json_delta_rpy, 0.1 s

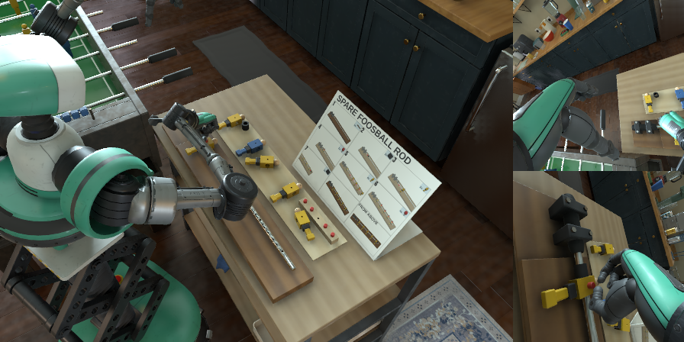R 503 -52 852, 13 -28 -95, 93 38 1, 0, tips 18 35 104, 19 58 105, 7 44 68, -10 40 61, -21 39 55. L 510 64 1270, 0 0 -100, -100 0 0, 96, tips 15 12 123, 21 -106 124, 4 -106 125, -13 -107 122, -28 -104 102. Base. Camera -204 -790 1890, 51 39 -77, 60 -80 0

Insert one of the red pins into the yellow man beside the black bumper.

{"right": {"position": {"x": -0.4, "y": 0.3, "z": 1.8}, "rotation": {"roll": -0.1, "pitch": 0.1, "yaw": -0.2}, "grip": 0.09, "thumb": {"thumb_x": -0.3, "thumb_y": -1.6, "thumb_z": 0.4}, "index": {"index_x": -0.1, "index_y": 2.5, "index_z": 0.2}, "middle": {"middle_x": 0.0, "middle_y": 0.0, "middle_z": 1.9}, "ring": {"ring_x": 0.0, "ring_y": 0.0, "ring_z": 2.1}, "little": {"little_x": -0.4, "little_y": -0.4, "little_z": 1.6}}}
